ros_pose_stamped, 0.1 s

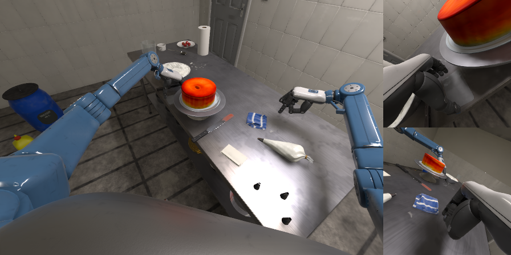R 879 -327 77, 4 41 -91, 35 85 40, 0, tips 30 62 114, 24 68 177, 9 62 105, -14 57 94, -32 55 85. L 949 332 38, 3 2 -100, -63 78 0, 118, tips 21 3 177, 30 -136 178, 6 -136 178, -18 -137 173, -39 -136 151. Camera 137 18 656, 65 16 -75, 23 -97 0
right_pose: {position: {x: 0.8793, y: -0.3268, z: 0.0765}, orientation: {x: -0.180, y: -0.960, z: -0.211, w: 0.017}}
right_gripper: {position: 0.0000}
right_thumb: {thumb_x: 0.0302, thumb_y: 0.0622, thumb_z: 0.1141}
right_index: {index_x: 0.0243, index_y: 0.0682, index_z: 0.1769}
right_middle: {middle_x: 0.0086, middle_y: 0.0621, middle_z: 0.1055}
right_ring: {ring_x: -0.0140, ring_y: 0.0572, ring_z: 0.0941}
right_little: {little_x: -0.0317, little_y: 0.0555, little_z: 0.0849}
left_pose: {position: {x: 0.9488, y: 0.3317, z: 0.0375}, orientation: {x: -0.333, y: 0.943, z: 0.006, w: 0.016}}
left_gripper: {position: 0.1177}
left_thumb: {thumb_x: 0.0211, thumb_y: 0.0031, thumb_z: 0.1769}
left_index: {index_x: 0.0302, index_y: -0.1359, index_z: 0.1781}
left_middle: {middle_x: 0.0060, middle_y: -0.1358, middle_z: 0.1780}
left_ring: {ring_x: -0.0177, ring_y: -0.1366, ring_z: 0.1729}
left_little: {little_x: -0.0387, little_y: -0.1361, little_z: 0.1514}

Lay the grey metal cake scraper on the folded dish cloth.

right_pose: {position: {x: 0.8794, y: -0.3270, z: 0.0762}, orientation: {x: -0.181, y: -0.960, z: -0.212, w: 0.017}}
right_thumb: {thumb_x: 0.0302, thumb_y: 0.0623, thumb_z: 0.1138}
right_index: {index_x: 0.0240, index_y: 0.0682, index_z: 0.1769}
right_middle: {middle_x: 0.0086, middle_y: 0.0618, middle_z: 0.1055}
right_ring: {ring_x: -0.0141, ring_y: 0.0568, ring_z: 0.0940}
left_pose: {position: {x: 0.9466, y: 0.3297, z: 0.0310}, orientation: {x: -0.333, y: 0.943, z: 0.006, w: 0.016}}
left_thumb: {thumb_x: 0.0212, thumb_y: 0.0023, thumb_z: 0.1769}
left_index: {index_x: 0.0301, index_y: -0.1361, index_z: 0.1781}
left_middle: {middle_x: 0.0060, middle_y: -0.1360, middle_z: 0.1780}
left_ring: {ring_x: -0.0177, ring_y: -0.1361, ring_z: 0.1728}
left_little: {little_x: -0.0390, little_y: -0.1378, little_z: 0.1510}
